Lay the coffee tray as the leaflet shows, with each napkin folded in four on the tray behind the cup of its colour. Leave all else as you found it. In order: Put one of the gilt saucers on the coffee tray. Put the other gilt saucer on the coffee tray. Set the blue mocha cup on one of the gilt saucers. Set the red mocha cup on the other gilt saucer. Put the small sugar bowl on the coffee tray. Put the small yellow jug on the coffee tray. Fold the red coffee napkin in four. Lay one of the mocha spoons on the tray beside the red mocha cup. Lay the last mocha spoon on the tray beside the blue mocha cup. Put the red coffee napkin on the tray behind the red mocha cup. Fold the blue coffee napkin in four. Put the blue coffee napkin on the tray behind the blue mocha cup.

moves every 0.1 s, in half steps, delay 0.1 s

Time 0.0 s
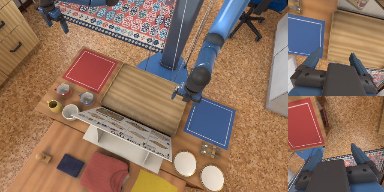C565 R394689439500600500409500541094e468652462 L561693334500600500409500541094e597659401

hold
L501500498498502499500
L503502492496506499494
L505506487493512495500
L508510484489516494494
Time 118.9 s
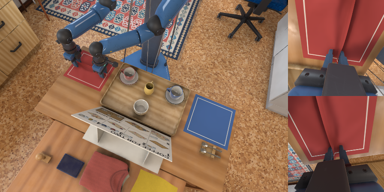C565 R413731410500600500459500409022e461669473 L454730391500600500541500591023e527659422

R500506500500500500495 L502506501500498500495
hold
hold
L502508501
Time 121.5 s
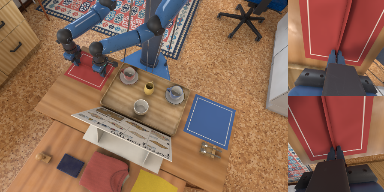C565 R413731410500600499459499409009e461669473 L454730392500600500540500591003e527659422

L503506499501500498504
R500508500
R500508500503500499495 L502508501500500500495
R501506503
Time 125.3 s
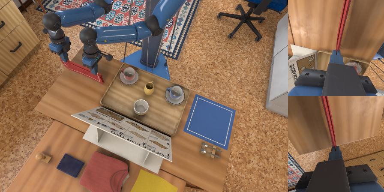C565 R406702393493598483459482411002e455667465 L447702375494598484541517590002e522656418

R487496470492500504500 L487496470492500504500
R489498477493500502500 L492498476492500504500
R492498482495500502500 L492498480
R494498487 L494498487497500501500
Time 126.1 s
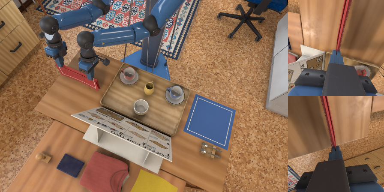C565 R403701386490597478460475412002e453666462 L444701368491597479540523589002e521654416

hold
hold
hold
R502500501
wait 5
R500504500 L500504500
R500510500 L500510500
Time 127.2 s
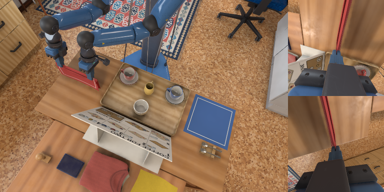C565 R403702386490597478460475412002e453666462 L444701368491597479540523589002e521654416

R500516500499500502500 L500516500497500501500
R501518503 L500520500
R502522505497500501500 L501522504497500503500
R504522508495500502500 L503522510495500502500
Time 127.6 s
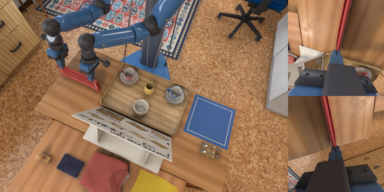C565 R403706387489597477460475412002e455667464 L444706368490597477540525588002e522655417

R506520513495500502500 L506520513495500502500
R508518518495500502500 L507518517495500502500
R508518520493500502500 L508518520495500502500
R508518520493500502500 L508516520495500502500
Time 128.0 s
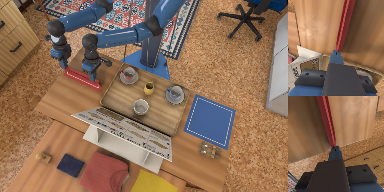C565 R405710390488595473461470413002e458668469 L446710372489596473539529587002e525658420

R508518518495500502500 L508516518495500502500
R508516518495500502500 L510518519495500502500
R508516520495500502500 L508518520495500502500
R510518520495500502500 L508518520495500502500
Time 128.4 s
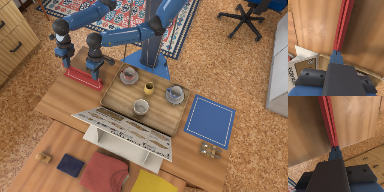C565 R406714394486594469461466414002e463670475 L447714376487594470539533586002e529661424

R510518519495500502500 L510516519495500502500
R510516519495500502500 L510516520495500502500
R508516520 L508516520
R508516520497500503500 L510518519496500501500
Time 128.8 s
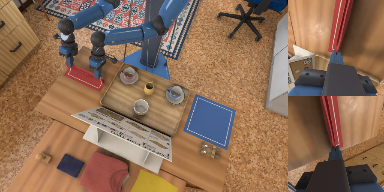C565 R408718398485593466462463416002e467670481 L450718380486593467538536585002e533663427

R510518520495500502500 L510518520495500502500
R510516520 L510516520
R510516520497500501500 L510516520497500501500
R510516520497500503500 L508516520495500502500
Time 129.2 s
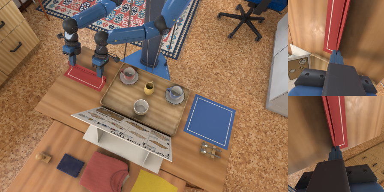C565 R411722403484592464462460416002e471670486 L452722385484592464538539584002e537664430

R508516520495500502500 L508516520
R507516522496500501500 L508516520497500501500
R508516520496500501500 L510516520496500501500
R510516520497500503500 L510516520495500502500
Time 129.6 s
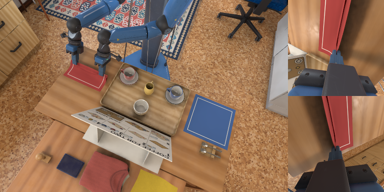C565 R412726407483590460463457418002e475670491 L454726389484591461537542583002e540666432

R508512520497500503500 L508512520
R508510518496500501500 L508512518497500501500
R507510515497500501500 L509510516497500501500
R505508515497500501500 L507508515497500501500
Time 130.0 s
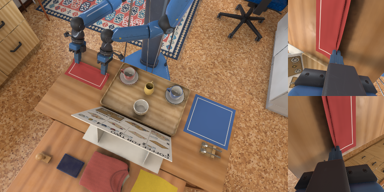C565 R414728411481589458463454419002e479669494 L455728393482589459537545582002e544667434

R505504510497500501500 L505506510497500501500
R504504508 L504504506
hold
L499500502
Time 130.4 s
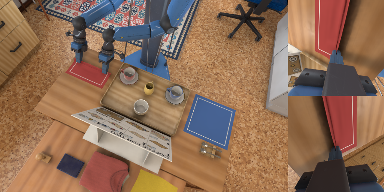C565 R415729413481588457464453419002e481668496 L456729395482589458536546581002e545667435

hold
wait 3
R500498500500500500515 L500498500500500500515
R500498500500500500512 L500496500500500500512
R500496500 L500496500
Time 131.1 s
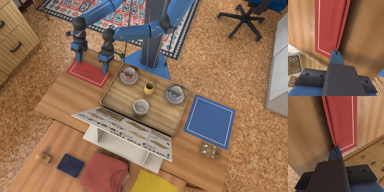C565 R415729413481588457464453419007e481668496 L456729395482589458536546581002e545667435

R500496500500500500509 L500496500498500499514
hold
hold
R500498500
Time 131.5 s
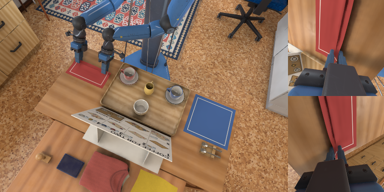C565 R415729413481588457464453419016e481668496 L456729395482589457537546581016e545667435

L500498500
R502496505 L502496505
R505492510 L505494510
R507488515 L507488515502500501500
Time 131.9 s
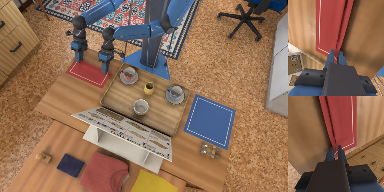C565 R415728414481588457464453419016e482668497 L457728396482589457537546581016e546667435

R508482520503500499506 L508482518504500499503
R508474518508500496500 L508474518508500496500
R505466515510500495504 L505468515510500495505
R503464510512500496500 L503464510512500496500
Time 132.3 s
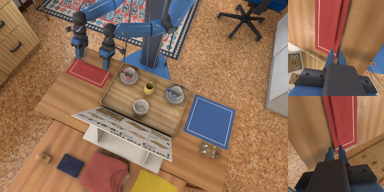C565 R417722418483591462463458417022e483668498 L458722400483591462537541583016e547668435

R502462505512500496500 L502464505512500496506
R502462501510500495500 L502462501510500495500
R501462498510500495503 L501462498508500494500
R497464497508500494500 L499464497508500496500
